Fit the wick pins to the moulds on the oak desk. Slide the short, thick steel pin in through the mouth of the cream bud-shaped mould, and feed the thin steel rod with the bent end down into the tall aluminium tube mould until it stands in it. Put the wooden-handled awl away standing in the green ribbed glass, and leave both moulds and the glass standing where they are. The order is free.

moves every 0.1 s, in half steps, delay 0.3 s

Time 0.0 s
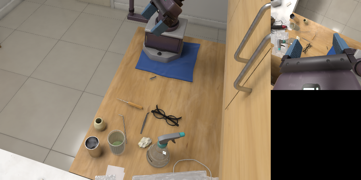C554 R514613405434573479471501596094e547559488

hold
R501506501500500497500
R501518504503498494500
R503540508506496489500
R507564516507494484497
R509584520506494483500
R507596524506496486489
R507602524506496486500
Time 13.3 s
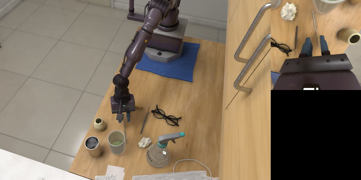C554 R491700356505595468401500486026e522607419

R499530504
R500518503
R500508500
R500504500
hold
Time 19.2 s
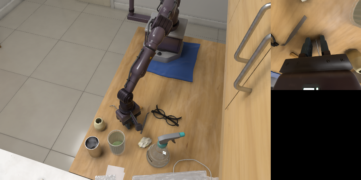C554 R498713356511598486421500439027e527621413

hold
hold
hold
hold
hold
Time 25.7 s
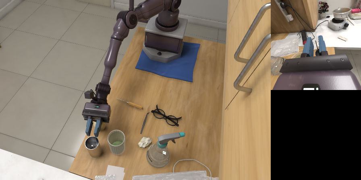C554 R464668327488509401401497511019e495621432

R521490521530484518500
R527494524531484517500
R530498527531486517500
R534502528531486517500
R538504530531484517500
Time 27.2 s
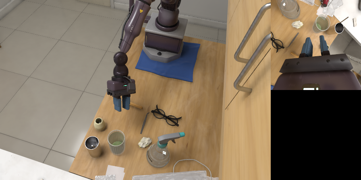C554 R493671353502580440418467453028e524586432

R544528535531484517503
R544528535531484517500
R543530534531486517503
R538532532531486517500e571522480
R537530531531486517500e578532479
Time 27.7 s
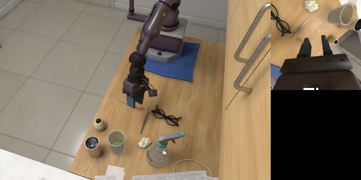C554 R505678363495594465432471433034e541585428

R533530530531484517500e581540479
R528530525531484517504e576548480
R524528521531484517500e566552481
R520528520531486517500e561556484
R517530517528486517500e555560487
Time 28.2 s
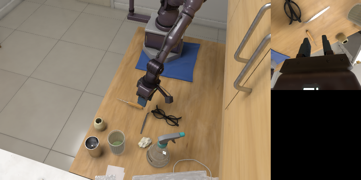C554 R515686371482598492447483417041e561594423

R513528513525488514500e545558489
R506522508518492510500e531546491
R503516506511494506500e518532496
R503510503e513520499
Re508512500
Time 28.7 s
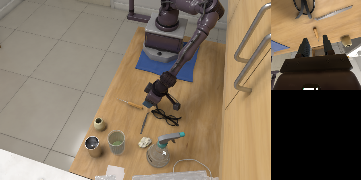C554 R518693375468594513458498409041e574609419

R500502500500500500500
hold
hold
hold
R492506503
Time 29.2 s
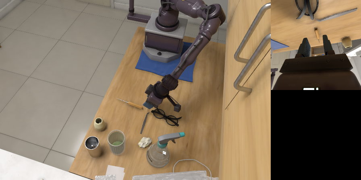C554 R519695376467593515459500409041e576612419

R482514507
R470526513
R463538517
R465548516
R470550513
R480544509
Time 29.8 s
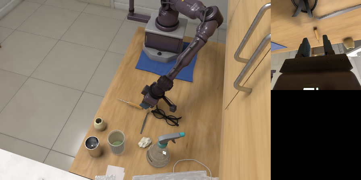C554 R513700378467593515459500409041e573615417

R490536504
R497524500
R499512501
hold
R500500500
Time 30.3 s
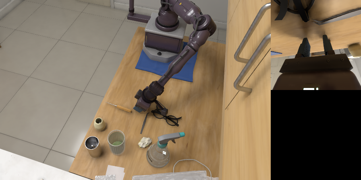C554 R508711380467593515459500409041e569621414

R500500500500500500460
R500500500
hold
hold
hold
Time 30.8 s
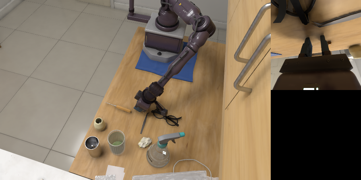C554 R508712380467593515459500409006e569621414

hold
R497492500500500500517
R493482499500500500538
R483472494
R473468490500498500519
R462476485
R456490482500498500500
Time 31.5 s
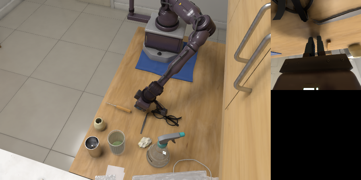C554 R507709380467593515459500409032e568619414

R458508483
R465522487500498500500
R477528492
R489528497
R497518497
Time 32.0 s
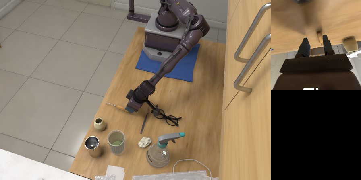C554 R496707375467593514461500408040e559622412

R499510499
hold
hold
R500500500500500500460
hold
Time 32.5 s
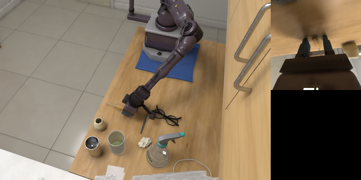C554 R494711375467593514461500408040e557625411

hold
hold
hold
hold
R500492500
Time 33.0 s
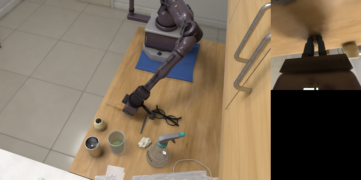C554 R494711375467593514461500408015e557625411

R501480499499500499500
R501464496494504497500
R501452493490510493500
R500442486483516489500
R499438479477520483500
R497438472476520482500
R496438465475520483500
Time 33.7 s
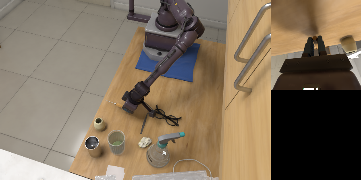C554 R494703374471595510457496410015e556616412

R496438456475522483500
R493440453475522483500
R493440451473520482500
R491442446473520482500
R491444443475522483500
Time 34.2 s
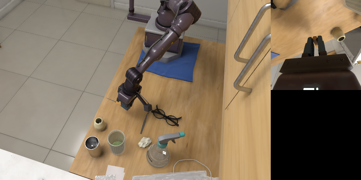C554 R493684363488599489436484425015e548605416

R491444441475522483500
R490446439473522482500
R490448439473520482500
R490452439475520483500
R489456441475522483500
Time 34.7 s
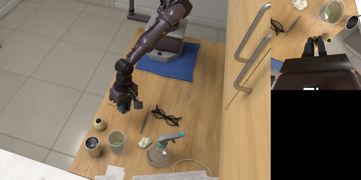C554 R491670349499595469421480442015e539602417

R489460443473522482500
R490462445473522482500
R490466448475522483500
R490470453475520483500
R490476459473520485500
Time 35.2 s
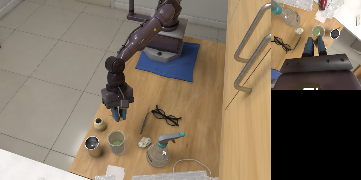C554 R488657333506584446408484464015e531606417

R493480465475522483500
R496486470475522483500
R494492477477518486500
R494498486483514489500
R497500492490508493500
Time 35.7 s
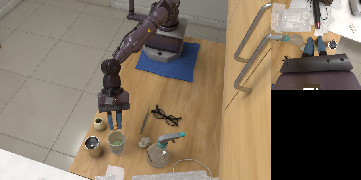C554 R486650321506567426401494486015e527608417

R500500497494504497500
R500500500
hold
hold
hold
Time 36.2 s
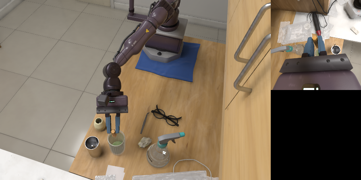C554 R485650318503558419400500496015e527607418

R500508500
R500518503
R500528506
R499538507
R499546510
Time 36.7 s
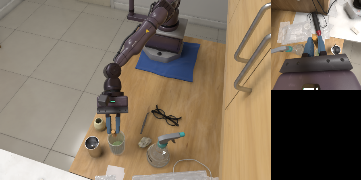C554 R485653319503558419400500496015e527608417

R499552513
R500560514
R500566517
R500566517
R499560516
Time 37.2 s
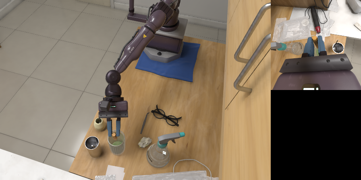C554 R485665321503558418400500496015e526610417

R499548513
R500534508
R501520504
R500512503
hold
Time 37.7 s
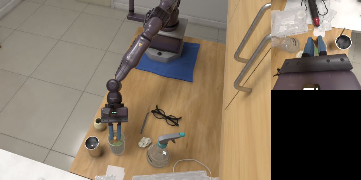C554 R485679325503558419400500496015e524614416

hold
hold
R500500500500500500514
R500500500500500500512
hold
hold
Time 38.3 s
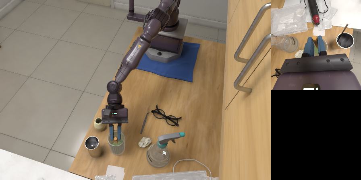C554 R485681325503558419400500496015e524615416

R500494503
R500484508
R500468514
R500450523
R500442528506500500503
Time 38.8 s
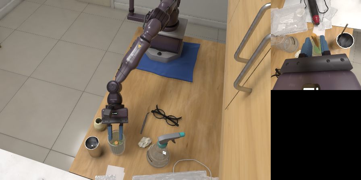C554 R485680326503558419400500496027e524613416

R500444531513502501500
R503452531520504503520
R504462530528506506500
R504468527534506506524
R504470524534506506500
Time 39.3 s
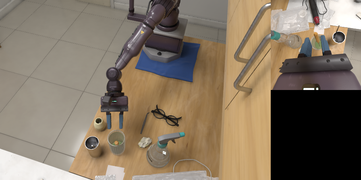C554 R485666333502563422400499497041e529600421

R503470523534508506521
R503472520533508507500
R503478514528506506503
R503486508521504504500
R499492504513502501500
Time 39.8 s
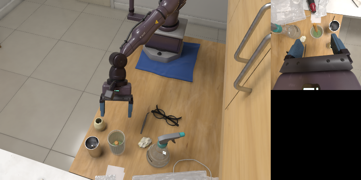C554 R486657340493583445400494502091e539597420

R500496500
hold
R500500500500500500500
R500500500
hold
